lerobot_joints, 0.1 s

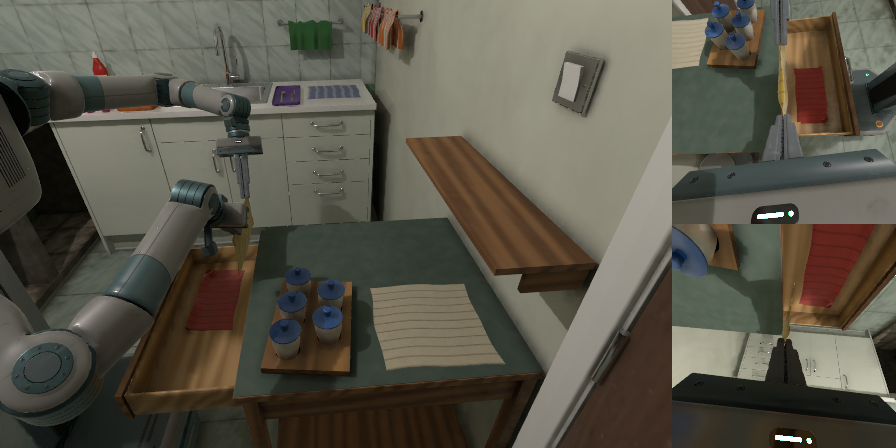R joints 58 26 -66 109 -107 63 -11, 558 85 918, 7 69 -72, -99 10 0, 2. L joints 68 64 -74 109 102 -66 -46, 557 271 920, 5 -53 -85, -100 -10 0, 2. Torso joints 709. Base. Camera 766 -711 1437, 5 84 -54, 100 -7 -2
{"right_j1.pos": 58.1, "right_j2.pos": 25.9, "right_j3.pos": -66.1, "right_j4.pos": 109.3, "right_j5.pos": -107.1, "right_j6.pos": 63.1, "right_j7.pos": -11.3, "right_grip.pos": 1, "left_j1.pos": 68.4, "left_j2.pos": 64.4, "left_j3.pos": -74.5, "left_j4.pos": 108.7, "left_j5.pos": 102.5, "left_j6.pos": -65.6, "left_j7.pos": -46.4, "left_grip.pos": 1, "t1.pos": 708.9, "forward.pos": 0.0, "left.pos": 0.0, "turn_left.pos": 0.0}

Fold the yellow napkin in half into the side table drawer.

{"right_j1.pos": 58.1, "right_j2.pos": 25.9, "right_j3.pos": -66.1, "right_j4.pos": 109.3, "right_j5.pos": -107.1, "right_j6.pos": 63.1, "right_j7.pos": -11.3, "right_grip.pos": 0, "left_j1.pos": 68.4, "left_j2.pos": 64.4, "left_j3.pos": -74.5, "left_j4.pos": 108.7, "left_j5.pos": 102.5, "left_j6.pos": -65.7, "left_j7.pos": -46.5, "left_grip.pos": 0, "t1.pos": 708.9, "forward.pos": -0.2, "left.pos": 0.0, "turn_left.pos": 0.0}
